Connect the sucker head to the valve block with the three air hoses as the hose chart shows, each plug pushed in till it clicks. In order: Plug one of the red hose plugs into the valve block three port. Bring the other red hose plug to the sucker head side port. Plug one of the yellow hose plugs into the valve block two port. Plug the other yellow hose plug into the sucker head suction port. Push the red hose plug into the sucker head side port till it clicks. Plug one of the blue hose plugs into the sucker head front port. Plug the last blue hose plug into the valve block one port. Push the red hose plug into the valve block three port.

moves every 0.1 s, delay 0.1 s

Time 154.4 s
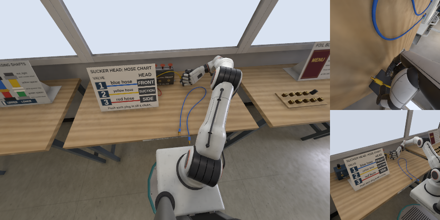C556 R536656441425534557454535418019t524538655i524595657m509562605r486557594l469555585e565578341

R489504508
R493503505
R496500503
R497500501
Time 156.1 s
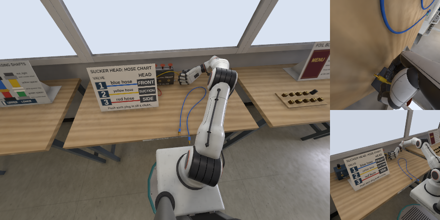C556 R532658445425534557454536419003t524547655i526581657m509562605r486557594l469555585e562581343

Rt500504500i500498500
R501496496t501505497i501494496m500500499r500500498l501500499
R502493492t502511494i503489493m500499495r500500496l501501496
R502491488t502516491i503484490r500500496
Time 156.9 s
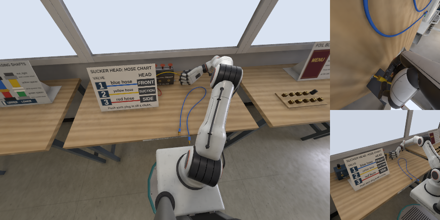C556 R533654440425533558454536419000t524550654i526578656m509562597r486557587l470557579e563575340

Rm500500496r500501496l500501497
R499498498500500499500
R499496492501498498500m500501496r499501496l500501497
R499493484503495496500
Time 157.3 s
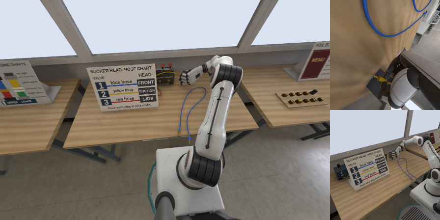C556 R533654439425534557454536419000t524550654i526578656m509562593r487558583l470558575e562574340

R498490476504491494500
R497487472505489492500m500502498r500502499l500501499
R495487469506487491500
R493488468506486490500
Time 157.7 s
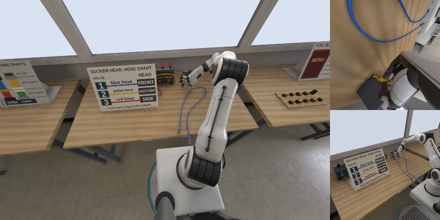C556 R532650429422537550469546417000t524550654i526578656m509564589r486559580l469560573e560566335

R491491469506485490500r499502499
R489493472506484490500
R488496476506485490500
R487497479506485490500
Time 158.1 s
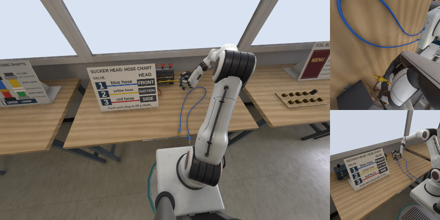C556 R528647416418544537494558419000t524550654i526578656m509565588r485561579l469560572e555554327

R485499482507485490500
R484501484507485491500
R483502486507485491500
R482503489507485491500
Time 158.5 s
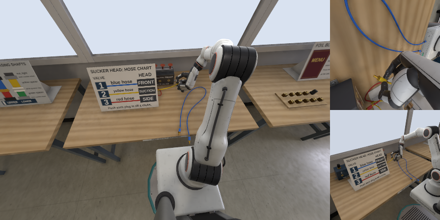C556 R522648408418552525519566427000t524550654i526578656m509565588r485561579l469560572e548548321

R480503491507485491500
R480505492507485491500
R480505494507486491500
R480505495507486492500
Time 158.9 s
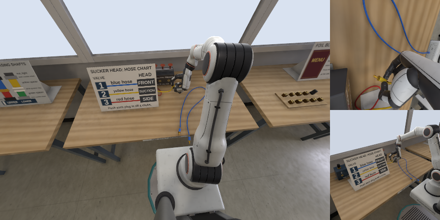C556 R514651404421560513543569442000t524550654i526578656m509565588r485561579l469560572e542544317

R478504497508485492500
R479505500508486492500
R478506503509486492500
R478506506509486493500
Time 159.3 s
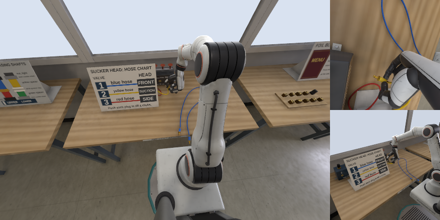C556 R505654403427568503562568462000t524550654i526578656m509565588r485561579l469560572e535543315

R478506510509486493500
R479506513510486493500
R481506513509488494500
R484506513508490495500
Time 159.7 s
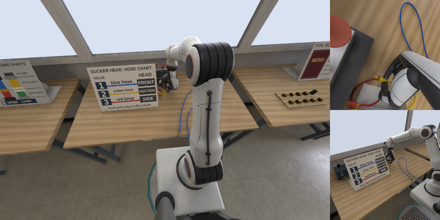C556 R496657408434576497575565487000t524550654i526578656m509565588r485561579l469560572e529543315

R488504512507493496500
R492502508505495497500
R496501503
R500500501
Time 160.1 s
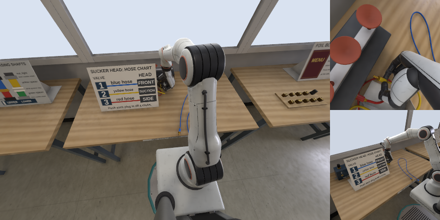C556 R491659412439579497579561500000t524550654i526578656m509565588r485561579l469560572e526545317

R501499500501500500500
hold
hold
R502499502503501501500
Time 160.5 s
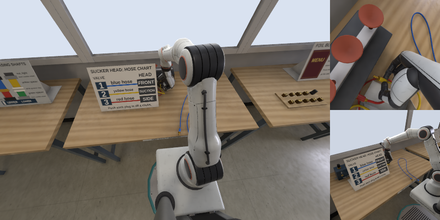C556 R491660413439579497579561501000t524550654i526578656m509565588r485561579l469560572e525545317

R504498505505502501500
R504498506504501501500
R502498507502501500500
R501499506
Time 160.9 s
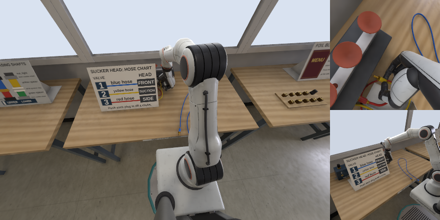C556 R492659415438579502579562502000t524550654i526578656m509565588r485561579l469560572e526544316

R500499504
R500499503
R500499503
R500499503
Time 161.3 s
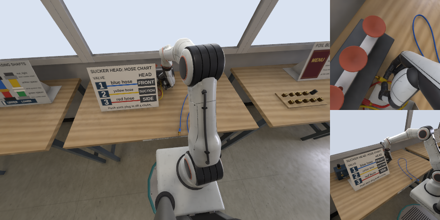C556 R492659418439579502579561502000t524550654i526578656m509565588r485561579l469560572e526546318

R500499504501501500500
R500499503
R500499502
R500498503500501501500
